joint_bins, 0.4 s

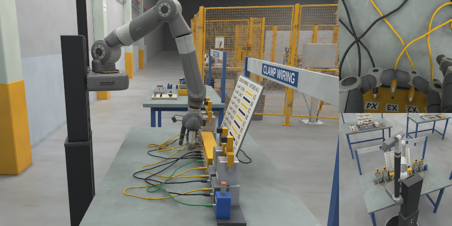R joints 34 55 4 111 -23 25 -103, 434 -237 901, -12 1 -99, 15 99 -1, 0, tips 0 -13 158, 30 95 177, 0 8 160, -30 95 176. Torso joints 972. Base. Camera 60 -1640 1409, 19 96 -22, 98 -19 0

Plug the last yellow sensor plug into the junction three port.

127 130 128 125 128 129 128 0 128 134 123 128 130 127 128 118 121 128 130 127 128 128 128 128
